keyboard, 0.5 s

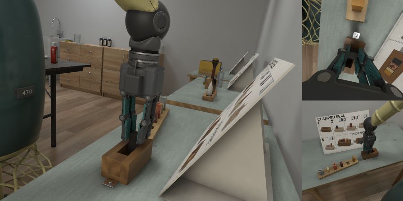R -10 197 456, 0 100 0, 93 0 -37, 24. Camera 274, 3 26 96, 99 -11 0

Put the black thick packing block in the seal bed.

> a2 f8 w1 l1 x9
